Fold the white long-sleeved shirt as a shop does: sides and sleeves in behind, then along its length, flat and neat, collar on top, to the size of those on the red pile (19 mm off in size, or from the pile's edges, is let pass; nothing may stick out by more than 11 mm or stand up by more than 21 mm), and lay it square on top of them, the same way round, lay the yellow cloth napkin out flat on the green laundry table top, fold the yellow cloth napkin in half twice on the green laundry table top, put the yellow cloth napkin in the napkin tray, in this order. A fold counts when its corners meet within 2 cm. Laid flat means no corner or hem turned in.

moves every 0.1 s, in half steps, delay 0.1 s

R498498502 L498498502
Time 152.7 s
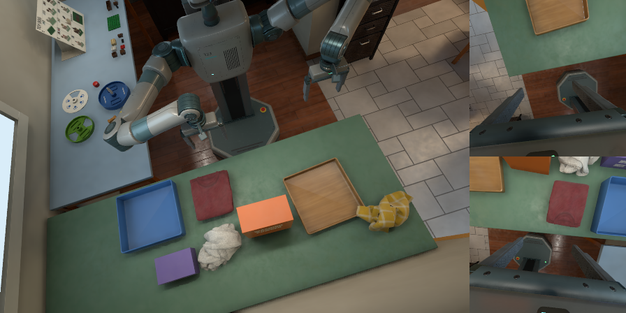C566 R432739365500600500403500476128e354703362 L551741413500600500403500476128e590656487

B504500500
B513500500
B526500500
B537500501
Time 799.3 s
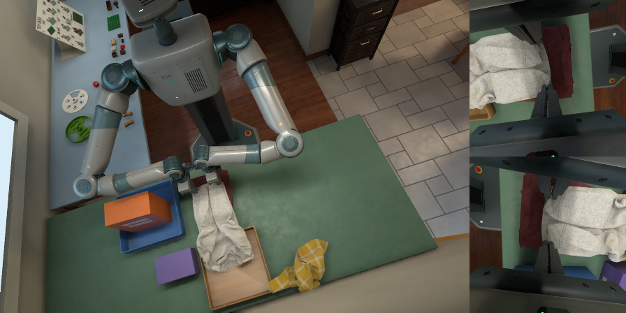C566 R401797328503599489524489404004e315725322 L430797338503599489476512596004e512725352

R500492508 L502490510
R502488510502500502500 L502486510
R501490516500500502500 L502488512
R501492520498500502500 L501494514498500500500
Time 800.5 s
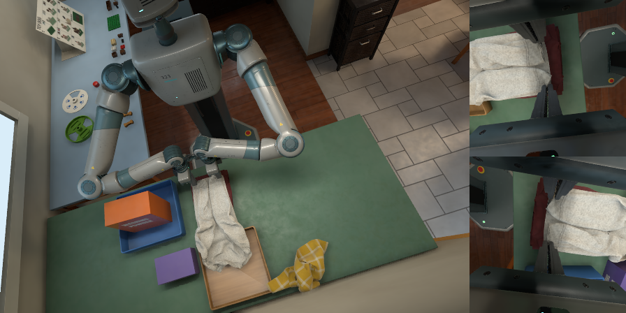C566 R400795338503599486524486404003e318727321 L431795346503599486476515596004e513726353

R501504526496500500500 L501502522496500498500
R501504524 L499502522
R501502520 L499502518498500500500
R502502512498500500500 L499502514
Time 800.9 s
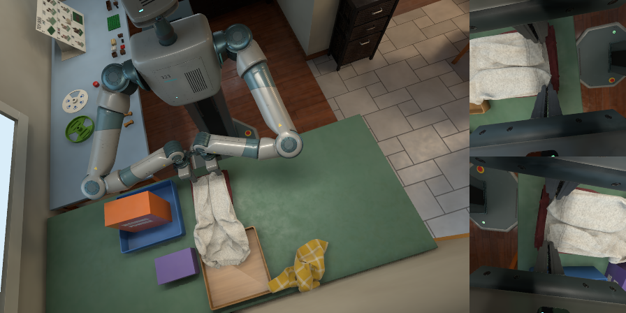C566 R400795342503599484524484404003e320730322 L430796350504599484476517596004e512728353

L500500508
hold
R500500504
hold
hold
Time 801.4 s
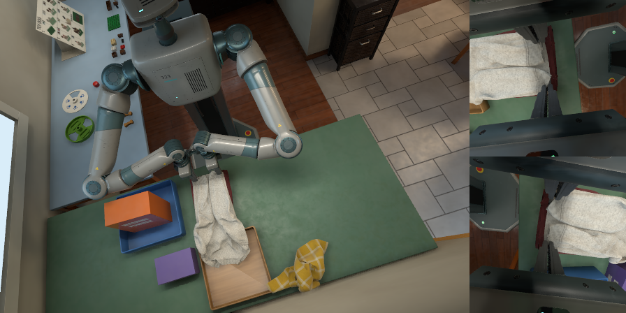C566 R400796343503599484524483404003e320731322 L430796351504599484476517596004e512729353

R500500506500500498514 L500498506498500500514
R500498512500500498524 L497496514498500500524
R497496526502500500500 L493494528502500500500
R494490540506500500500 L490488540506500502500
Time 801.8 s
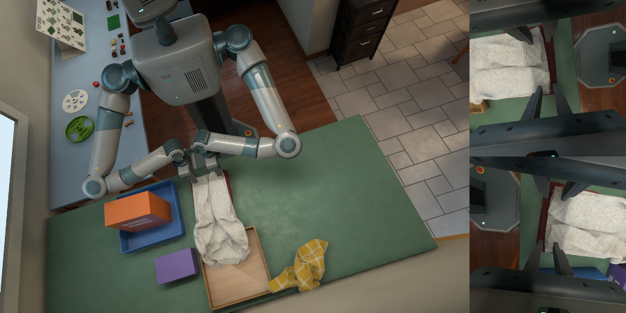C566 R400796344504599484524483404027e320731323 L430796352504598483476518596028e511729353

R494476542512500502500 L493472538512500502500
R495460534516500503509 L497456530516500505508
R495448516514500505500 L501446514514500503500
R494444504512500502507 L506444504512500502507
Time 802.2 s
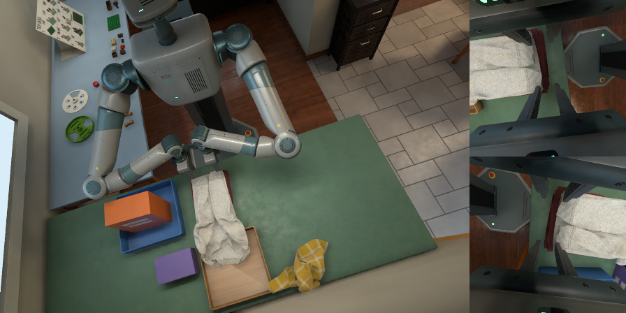C566 R399791350503600491524490403036e321731322 L429791358502599490476510597036e510728352

R496440490508500502500 L510442492
R499440480506500502507 L515442483506500502508
R503440470504500502500 L517444473
R503444462504500502508 L519448465504500500507
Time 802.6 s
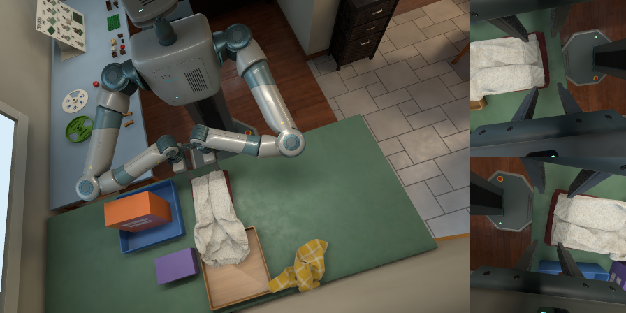C566 R398781348501600495524495403050e320723319 L430781356501600494476506597051e513722351

R504450456 L522450459504500500500
R504454452504500500507 L524452457504500500508
R504458450504500500500 L522456453504500502500
R504462448504502502507 L522460453504500502506
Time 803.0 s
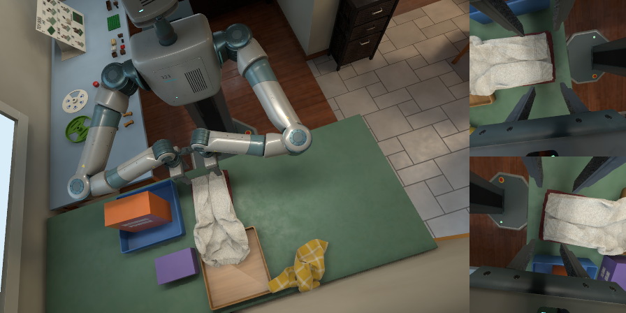C566 R399773340501600498524498403065e319715317 L434772348501600497476503597066e517714350

R504468448504502502500 L522466453
R504474450502500500506 L522472457502500500506
R504478450 L520478457
R506482450500500500506 L518482457500498500507
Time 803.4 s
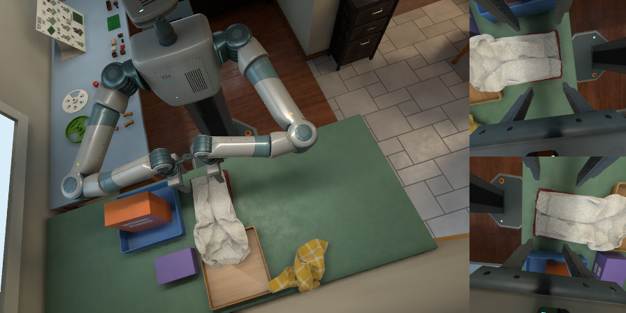C566 R400767330500600500524500403078e317710316 L438767340500600499476501597078e521709351

R506482448 L518482455
R508482446500500500506 L518484451500500500506
R508482446 L522484447
R508486444498500500506 L522486445500500500506
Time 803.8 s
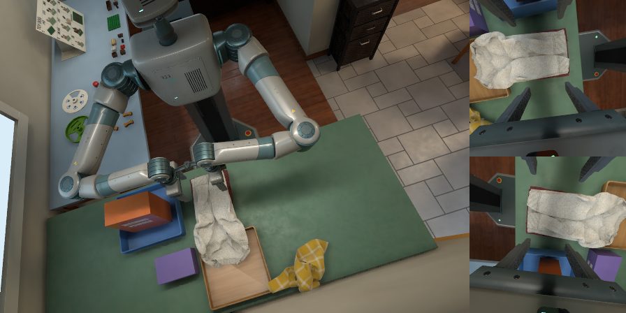C566 R401765321500600501524501403090e317707316 L441764331500600500476500597091e523706351

R508488444 L524486443
R510490444498500500506e510484492 L526488443498500500506
R510492442 L526488443
R508492438500500500506 L524490445498500500505
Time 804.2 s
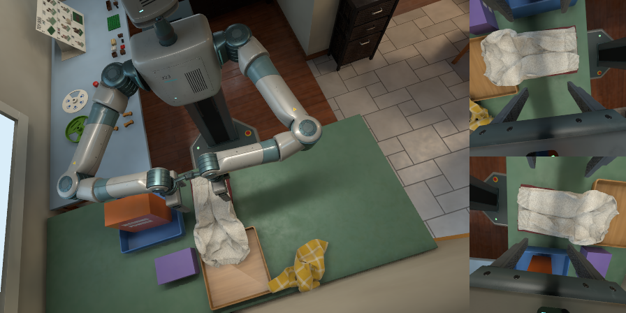C566 R402763311500600501524501403102e318705315 L445762321500600500476500597103e524704351

R508492436 L524490445
R510492438 L522494449e496486496
R510494452 L518494459
R507496468 L513496470
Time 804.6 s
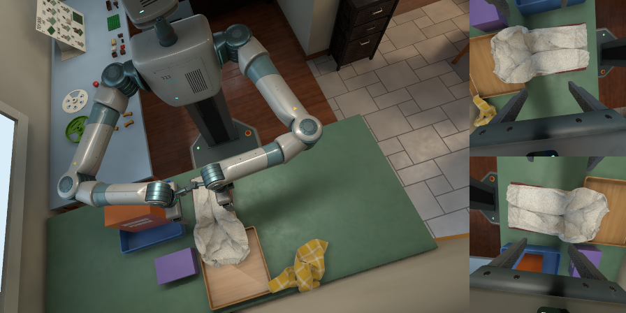C566 R404762300500600501524501403108e320703313 L449761311500600500476500597108e524702351

R505498484 L509496484
R502498496498500500505 L504498494500500500505
hold
R500498502498500500497
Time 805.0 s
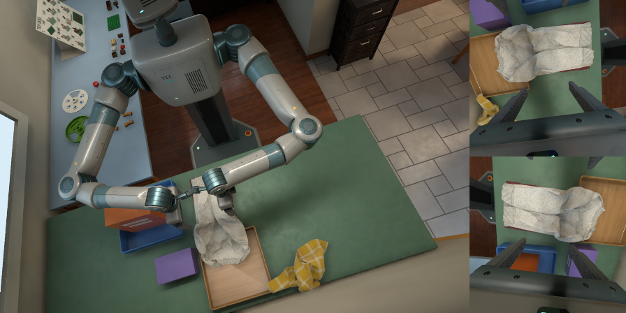C566 R405762296500600501524501403113e321702313 L451761308500600500476500597113e524701351

R500498502 L500498504498500500497
hold
hold
hold
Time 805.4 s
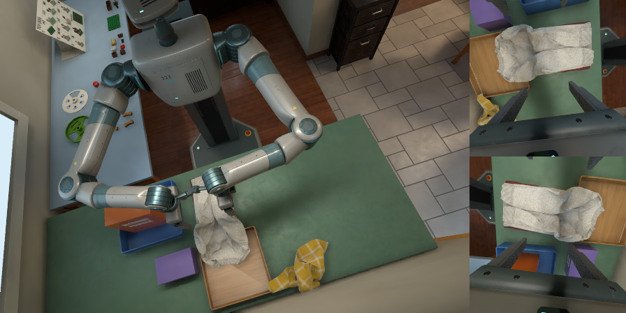C566 R405762296500600500524500403110e321702313 L450761308500600499476501597110e524701351

hold
R502504492 L502504492
R505510478500500500504 L507514478500500500504
R510524454 L512528454
R514534435500500500506 L518540435500500500504
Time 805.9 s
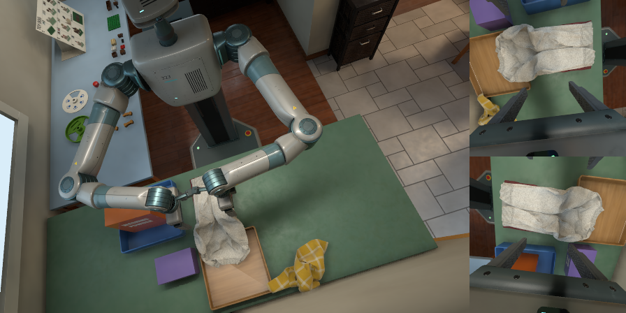C566 R405762295500600500524500403112e322703313 L451762307500600499476501597114e523701351

R519544419 L523546419
R521546411498500500503 L525548411500500500503
R521544409 L527548409
R521544409498500500503 L525548411498500500503
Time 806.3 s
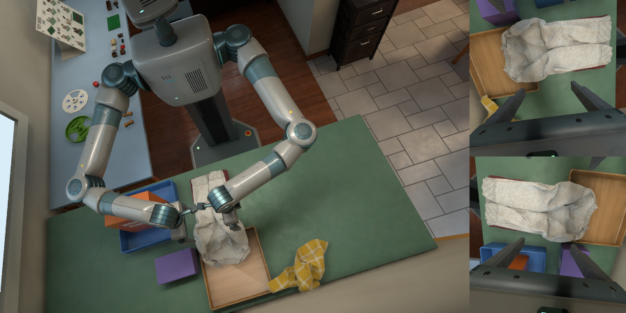C566 R408770282500600501524501403121e328706312 L454769293500600500476500597121e519704349

R519544411 L527548413
R517544419 L525544417
R514534435 L519536431
R512522452 L512526450
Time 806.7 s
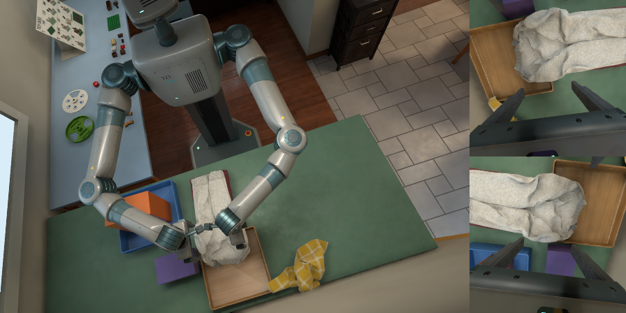C566 R411778266500600502524502403124e338709310 L459778278500600501476499597124e510707345

R507508474 L507514474
R504500490496500500500
hold
hold
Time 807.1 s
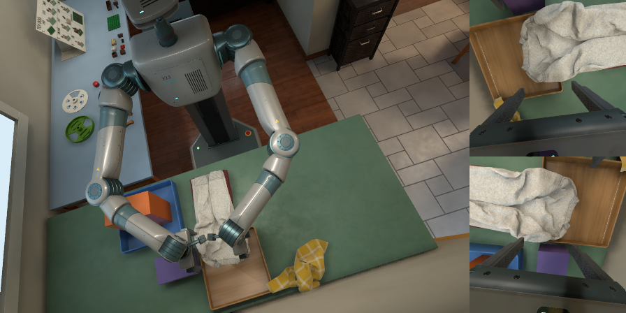C566 R412781260500600501524501403124e343709310 L460782271500600500476500597124e505708344

hold
R500498502
R500502502500500500487 L500502500500500500487
R502510504e510500500 L500510500
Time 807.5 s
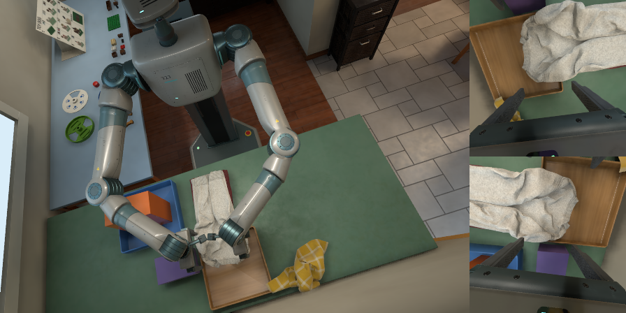C566 R413781259500600500524500403124e343709310 L460782271500600500476500597123e506709344

R504524502500500500460 L498524496500500500460
R508540502498500500461 L498542492
R508552502500500500460 L498556490498500500460
R506560502500500500460 L498562492498500500461
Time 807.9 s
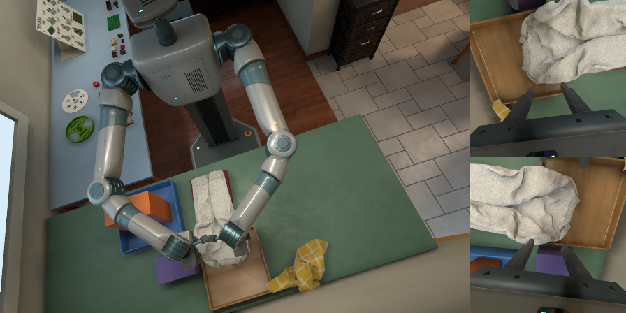C566 R414786260500600500524500403057e344710310 L460787270500600500476500597057e503710344

R502560500500500500488 L500566496498500498488e470530499
R500558502 L502566498
R500548502 L502558500
R502534502 L502544500
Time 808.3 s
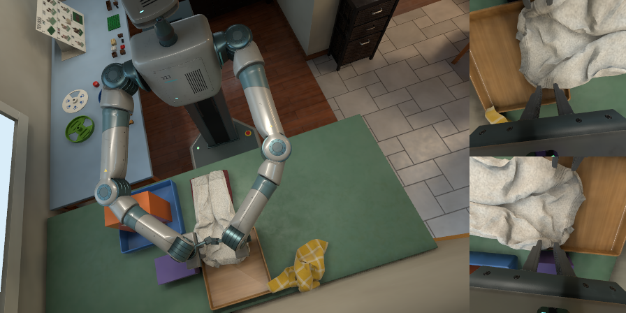C566 R414797259500600501524501403031e347716311 L460799268501600500476501597030e499716343

R502520504 L502526502
R502508504
hold
hold
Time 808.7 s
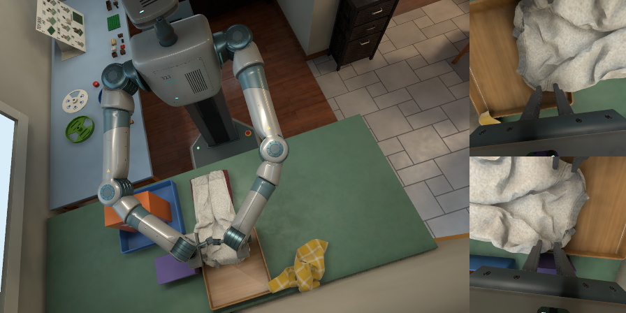C566 R414801259500600500524500403031e348719312 L460804268501600499476501597030e497719344

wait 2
R500500502 L500498502
R500508502 L500506502
R502518502 L500514502
R502526502 L500520504
